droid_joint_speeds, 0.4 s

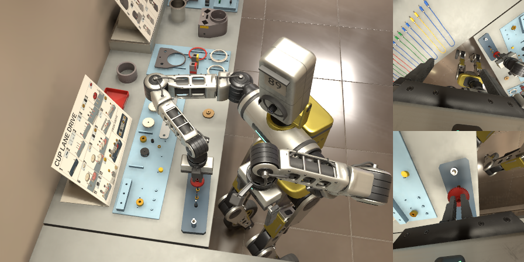R joints 92 35 -92 127 -90 88 40, 313 -86 109, 0 0 -100, -80 61 0, 12. L joints -10 146 45 85 148 -110 35, 331 231 474, 0 0 -100, 0 -100 0, 110. Torso joints 427. Base. Camera 714 584 1482, -30 -50 -81, -85 52 -1

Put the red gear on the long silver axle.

[-0.05, 0.00, -0.04, 0.00, -0.07, -0.03, 0.00, 1.00, 0.00, 0.00, 0.00, 0.00, 0.00, 0.00, 0.00, 0.00, 0.000, 0.000, 0.000, 0.000]
